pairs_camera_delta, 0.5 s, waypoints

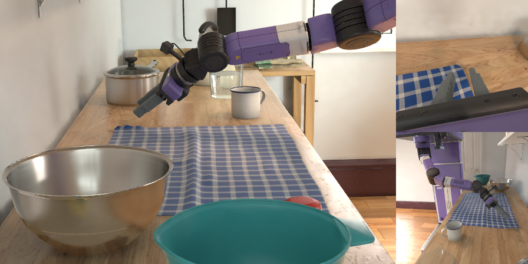R -148 -65 1726, -70 49 52, 17 -59 79, 34. Camera 424, -2 -97 -25

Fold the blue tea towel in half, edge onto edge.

position x=+28 y=-18 z=+0 rotation rx=-1.7 ry=+1.1 rz=-4.1 grip=+10
